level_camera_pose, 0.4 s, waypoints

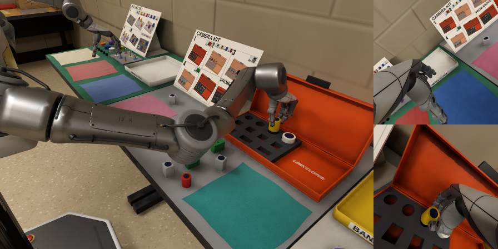R 329 510 785, 0 100 0, 82 0 57, 30, tips 14 24 134, 26 72 136, 7 68 135, -11 46 60. L -389 406 1229, 0 100 0, -85 0 -53, 104, tips 9 10 133, 25 -112 135, 6 -113 135, -11 -113 131. Base. Camera 585, 0 56 83, 100 0 0
R582628446500600500582500557030t500500500i500500500m500500500r500500500 L403601557500600500415500447104t500500500i500500500m500500500r500500500 B500500500

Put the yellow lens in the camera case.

R583629446500600500582500557015t501514497i499491498m500496498
